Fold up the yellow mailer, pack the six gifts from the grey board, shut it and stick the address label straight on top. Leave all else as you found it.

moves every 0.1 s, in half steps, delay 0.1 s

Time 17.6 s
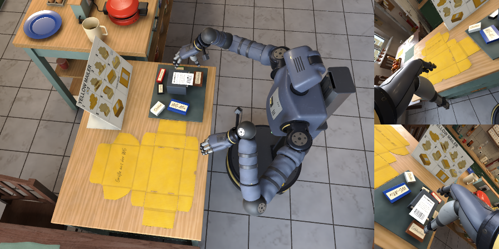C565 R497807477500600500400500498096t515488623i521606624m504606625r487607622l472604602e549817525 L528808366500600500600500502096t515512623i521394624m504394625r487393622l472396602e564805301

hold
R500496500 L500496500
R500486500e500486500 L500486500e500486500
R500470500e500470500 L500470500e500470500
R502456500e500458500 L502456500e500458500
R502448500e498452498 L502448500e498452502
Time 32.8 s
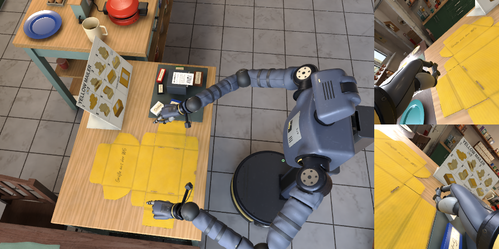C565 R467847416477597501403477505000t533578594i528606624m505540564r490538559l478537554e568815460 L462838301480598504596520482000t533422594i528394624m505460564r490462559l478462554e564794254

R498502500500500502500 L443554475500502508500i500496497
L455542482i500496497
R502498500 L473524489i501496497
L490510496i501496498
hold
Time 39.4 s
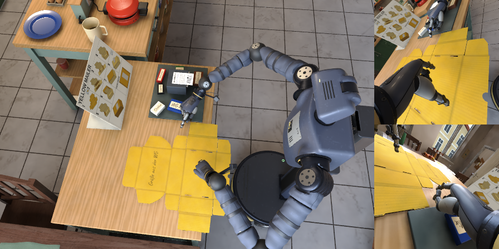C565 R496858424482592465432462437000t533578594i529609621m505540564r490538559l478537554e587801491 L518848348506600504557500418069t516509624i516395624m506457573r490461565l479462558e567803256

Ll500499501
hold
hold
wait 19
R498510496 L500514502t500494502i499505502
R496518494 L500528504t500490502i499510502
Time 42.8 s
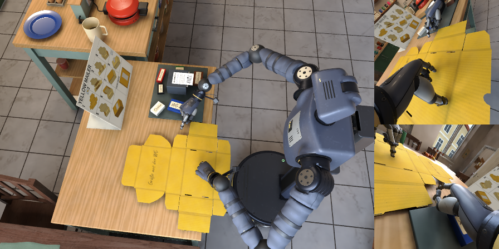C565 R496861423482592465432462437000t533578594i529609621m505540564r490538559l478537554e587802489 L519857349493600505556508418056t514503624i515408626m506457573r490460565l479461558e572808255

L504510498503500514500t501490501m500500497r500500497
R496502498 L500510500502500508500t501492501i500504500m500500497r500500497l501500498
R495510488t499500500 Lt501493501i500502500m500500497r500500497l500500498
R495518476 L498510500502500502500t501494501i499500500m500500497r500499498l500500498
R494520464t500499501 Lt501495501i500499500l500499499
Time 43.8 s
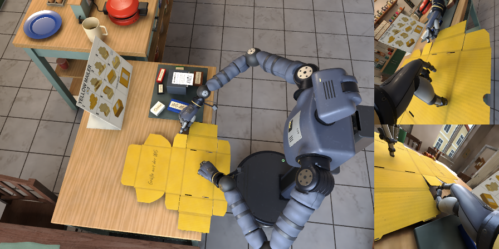C565 R494863413482592464432462438000t532579593i526606622m505540564r490538559l478537554e581804485 L519856350485599505556512418059t513505624i515406625m506457574r491460566l479461559e574809255

R499496478t501497503 L494512496501500486500t503494501
R499494480i504505498 L492510498501498482500t503493501
R499496484i504505498 L494510498501498482500t502492501
R502498492t500500499i505504498 L496510500501500482500t502491501
Rt500501499 L496512500501500486500t502491502
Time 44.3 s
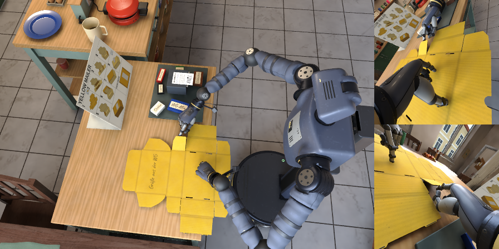C565 R494862409482592464432462437000t533576596i529610621m505540564r490538559l478537554e579802484 L519857349500600504557503418059t515504624i515405625m506457574r491460566l479461560e569808257

Rt500502499 L498514500500500490500t502491501
Rt500501499 Lt501491501
Ri500501500 Lt501491501
Ri499500500 Lt501491501
hold
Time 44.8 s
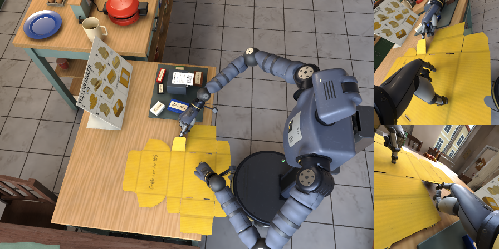C565 R494862409482592465432462437000t533578594i531612621m505540564r490538559l478537554e579802484 L518857349505600504557500418057t516502624i515405625m506457574r491460566l479461560e568807258

Li500501500
Ri499500500 Lt501490501
R496502500 Li500502501
R494502500
hold
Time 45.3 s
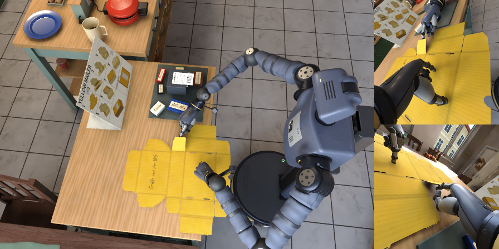C565 R494862409482592465432462437000t533578594i529610621m505540564r490538559l478537554e579802484 L518857349505600504557500418056t515502624i515405625m506457574r491460566l479461560e568807258

hold
L500516500
Ri499500500 Lt500490502
R492494496504494498500
R483478487512486497500e467470488 Li500502500
R475462473518480497500e451454478
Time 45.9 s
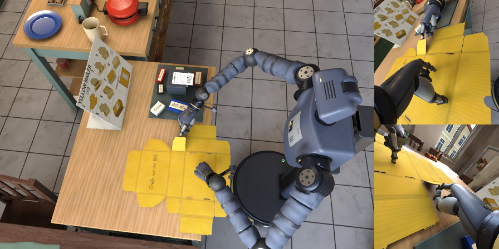C565 R492860408484593467435465432000t533578594i528609622m505540564r490538559l478537554e576800483 L518857349505600504558500418055t515501625i515406626m506457574r491460566l479461560e568807258

R474454463520478495500i501501500e445450471
R476456455522478495500i501502500
R478464449522480499500 Lt500490500
R479478441518480499500i501502499
R481494437516480497500
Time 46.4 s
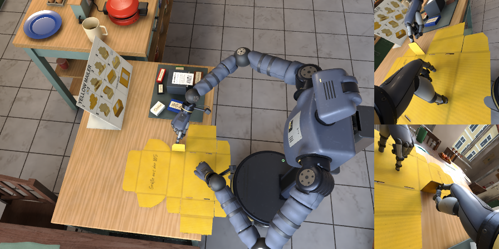C565 R487850396491598483449481416000t533578594i528609622m505540564r490538559l478537554e562789472 L518857349505600504558500418055t515501625i515405625m506457574r491460566l479461560e568808258

R483510439512482497500 Li501502500
R487530447506486500500
R490540460502490500500e484522453
R491542474500492500500e488522461
R491532484
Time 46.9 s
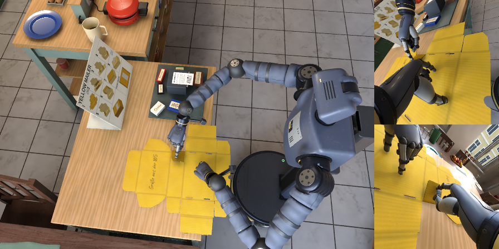C565 R484855384494599487460486410000t533578594i529611621m505540564r490538559l478537554e556792460 L518857349506600504558500418055t515501624i515405625m506457574r491460566l479461560e568807258

R496518494500498500500
Ri500499500
R496502502 Li500503501
R498490510500502500500
R505466524500504500500
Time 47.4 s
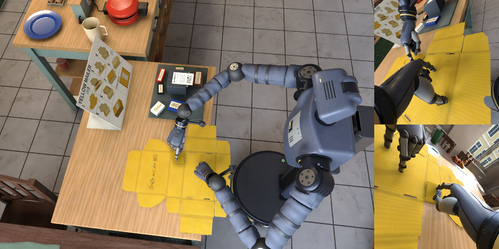C565 R484857384494599487461486409000t533578594i529611621m505540564r490538559l478537554e556794457 L518857349505600504558500418055t515501624i515405625m506457574r491460566l479461560e568808258

R522452541498508500500
R549454552496510502500
R573464553494510502500e553462600 L498506500500504500500t499491501
R588478548492510502500e563466595 L494488498500508500500
R598486537492510502500e566470585 L486480497498516500500t499496501i500500501
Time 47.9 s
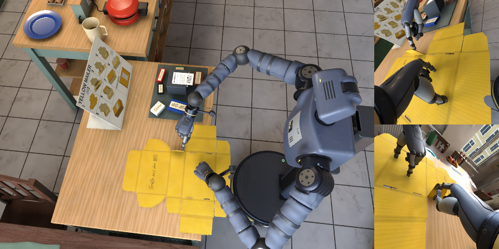C565 R496847395491598485454482413000t533578594i529610621m505540564r490538559l478537554e563786474 L518857349506600503556500417051t515497625i515406626m506457574r491460566l479461560e568807258

R607488525494508502500e566470573 L476482493496526502500t500506500i500496500
R615490514494508502500 L470492493496534502500t500512499i500494499
R614490506494508500500 L466496494498536502500i500495499
R614498500494508500500 L466498494496538502500t500509499i500495499
R610502497496510502500 L466498494496538504500
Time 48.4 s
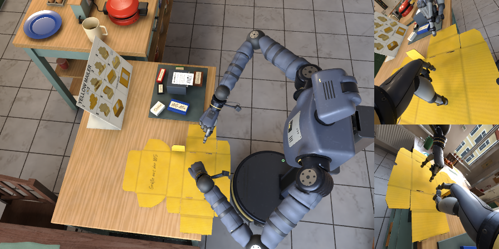C565 R528844400486597479447475419000t533578594i529610621m505540564r490538559l478537554e585782496 L510854347504600499528497404063t514506624i515399625m506457574r491460566l479461560e561804262

R603514483494512504500 L466500494496536504500t500505499i500496499
R592526466490516506500 L468500494496536504500t501503499
R582538452488518511500 L470504493496532502500t501503499i501497499e471492527
R575546444487518513500 L476516495498526502500
R573548438487518513500 L484528497498518502500i500499500
